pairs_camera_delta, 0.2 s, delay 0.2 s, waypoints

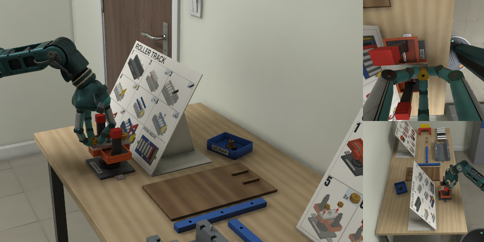R -234 47 1320, -1 92 39, -100 -5 7, 19, tips 0 -19 152, 15 9 152, -15 9 152. Base. Camera 646, 1 -92 -38

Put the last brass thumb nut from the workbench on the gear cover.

position x=+0 y=+0 z=+0 rotation rx=-0.1 ry=+0.0 rz=-0.1 grip=+2 thumb thumb_x=+0 thumb_y=-1 thumb_z=+0 index index_x=+1 index_y=+0 index_z=+0 middle middle_x=-1 middle_y=+0 middle_z=+0
